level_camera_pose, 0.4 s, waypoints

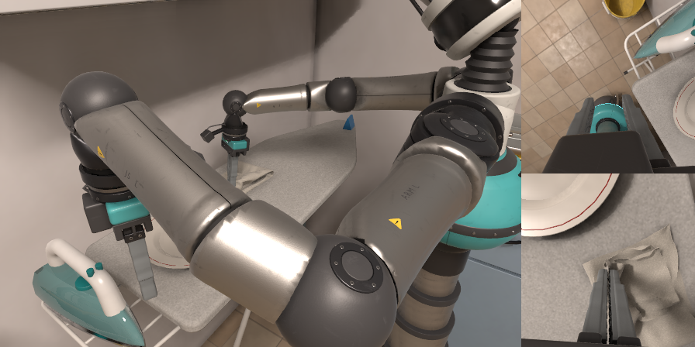R -96 510 843, -11 99 -6, -48 0 88, 2. L -159 336 323, -1 100 0, -47 0 88, 36. Camera 1435, -1 50 87, 100 3 0
R476627461489599494452500588002 L460584331499600500453500588036

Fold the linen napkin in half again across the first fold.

R476631457492599492435501576000
